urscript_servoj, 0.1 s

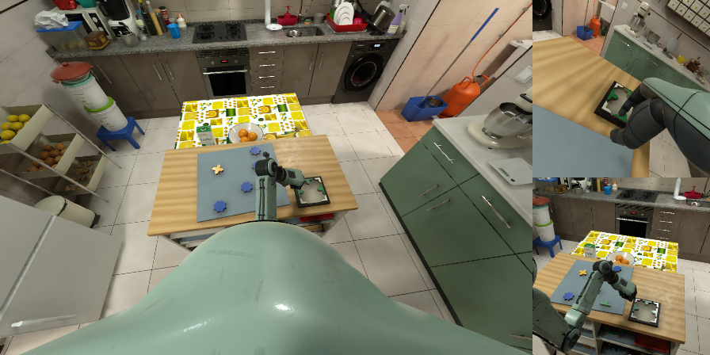R joints 1 7 108 -37 -99 73, 558 -131 82, 13 -1 -99, 12 -99 3, 19, tips 19 30 149, 20 83 150, 8 52 90, -13 48 80. Torso joints 780. Camera 100 -1 847, 54 -1 -84, -2 -100 0
servoj([0.0220, 0.1251, 1.8771, -0.6545, -1.7246, 1.2776])
rq_move(214)
set_thumb([0.019, 0.030, 0.149])
set_index([0.020, 0.083, 0.150])
set_middle([0.008, 0.052, 0.090])
set_ring([-0.013, 0.048, 0.080])
set_torso([0.780])

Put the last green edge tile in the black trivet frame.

servoj([-0.0962, 0.0464, 1.9626, -0.6688, -1.7525, 1.3908])
set_thumb([0.020, 0.030, 0.149])
